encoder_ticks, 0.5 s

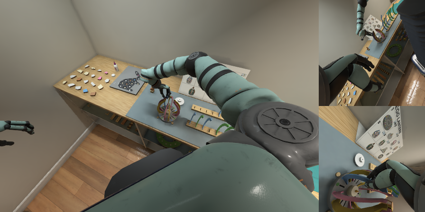R joints 77 33 -103 62 -133 119 -94, 463 -265 150, -39 2 -92, -1 -100 -2, 4, tips 12 32 105, 17 48 106, 3 47 105. L joints 18 85 -15 104 141 -83 -31, 383 367 334, 0 -2 -100, -34 94 -2, 46, tips 12 -10 104, 18 -69 106, 3 -69 106. Torso joints 448. Base. Head -25 55. Camera 59 -29 709, 52 -24 -82, -42 -91 0
2924,2428,872,2749,531,3407,984,4,12,32,105,17,48,106,3,47,105,2258,3021,1880,3227,3654,1108,1700,46,12,-10,104,18,-69,106,3,-69,106,448,0,0,2048,1763,2673

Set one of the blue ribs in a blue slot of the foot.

2946,2435,866,2751,539,3419,968,12,12,28,105,17,51,106,3,53,106,2258,3021,1881,3228,3654,1108,1700,46,13,-10,104,18,-69,106,3,-69,106,448,0,0,2048,1763,2673
